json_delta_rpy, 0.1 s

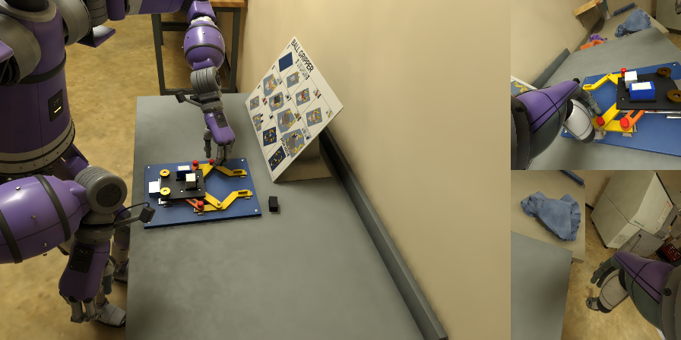R 341 -361 929, 0 0 -100, 2 -100 0, 28, tips 15 25 124, 24 68 125, 6 69 125, -10 40 66. L 406 119 887, -11 -14 -98, -82 58 1, 28, tips 15 -25 124, 23 -68 125, 7 -67 125, -10 -40 64. Base. Camera 624 -582 1575, -9 71 -70, 97 22 10

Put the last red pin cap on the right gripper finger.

{"left": {"position": {"x": -0.5, "y": 4.5, "z": 8.4}, "rotation": {"roll": 0.0, "pitch": 0.0, "yaw": 0.5}, "grip": 0.28}}
